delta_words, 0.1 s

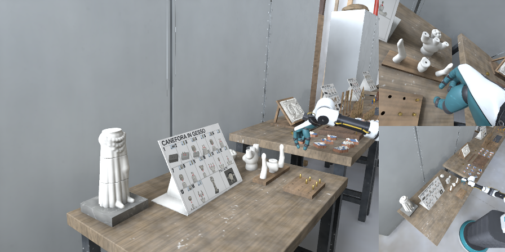R 533 412 1387, 7 100 0, -52 4 86, 11, tips 15 28 124, 16 64 125, 6 44 74, -10 40 66, -21 39 59. Base. Camera 585, 0 22 97, 100 -1 0

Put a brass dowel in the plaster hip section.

R right 2 down 31 near 36 tipnear 1 ccw 5 tipleft 1 open 1t499500500i499503500m500500501r500500500l500500501 B500500500
